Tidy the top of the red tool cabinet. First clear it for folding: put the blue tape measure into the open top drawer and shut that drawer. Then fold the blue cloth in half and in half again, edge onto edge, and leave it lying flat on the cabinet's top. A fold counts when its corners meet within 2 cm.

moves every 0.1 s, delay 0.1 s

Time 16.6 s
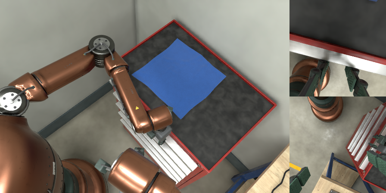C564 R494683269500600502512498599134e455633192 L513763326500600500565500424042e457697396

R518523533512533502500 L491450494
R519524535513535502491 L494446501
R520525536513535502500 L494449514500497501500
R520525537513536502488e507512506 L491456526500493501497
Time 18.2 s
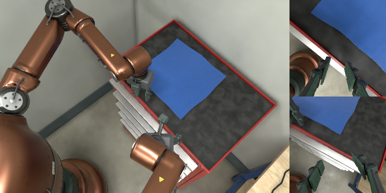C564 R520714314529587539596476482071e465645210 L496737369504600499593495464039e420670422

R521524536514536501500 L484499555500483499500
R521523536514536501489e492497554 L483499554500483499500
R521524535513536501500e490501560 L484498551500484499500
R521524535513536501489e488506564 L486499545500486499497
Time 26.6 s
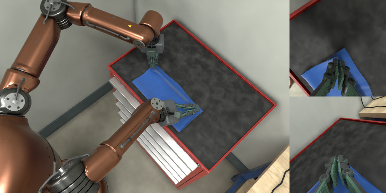C564 R554737351583547531522525406005e454663267 L511737407506600499599494490002e417670422

R509516506 L508515507
hold
hold
hold
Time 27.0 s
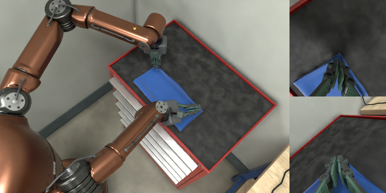C564 R557742353583546531522525406005e454675268 L514742409507600499599493490002e420673422

hold
L500500500
hold
hold
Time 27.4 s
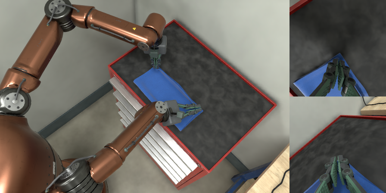C564 R557742353583546532522525406005e454675268 L514741409507600499599493490002e420673422

hold
L500500499
hold
hold
R498499498
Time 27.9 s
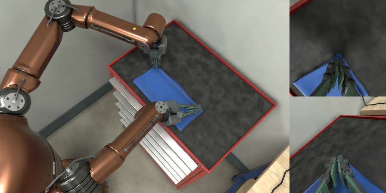C564 R557742353583546532522525406005e454675268 L514742409507600499599493490002e420673422

R496499496500500500510 L499499500500500500512
R497499494 L498499500
R498499494500500500516 L496499500500500500516
R500499493 L494498500
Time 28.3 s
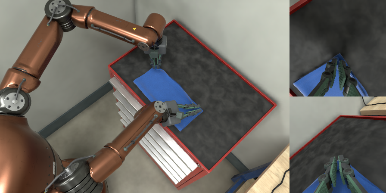C564 R556742352583546532522525406010e454673268 L514742410507600499599493490011e420673422

R500496494500500500506 L494495499500500500504
R501485495 L495483499
R501472495500500500504 L499471497501500500500
R502460487 L506464486505504499500
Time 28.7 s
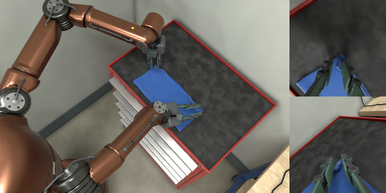C564 R556741350583546532522525406023e455670267 L512740410507600499599493490023e418672422

R504454476500500500507 L514466472510509497504
R507458460e505449469 L523478455516514496500
R510467448500500500509e505451464 L529491445520517495503
R511475440e505455460 L532501440522518495500
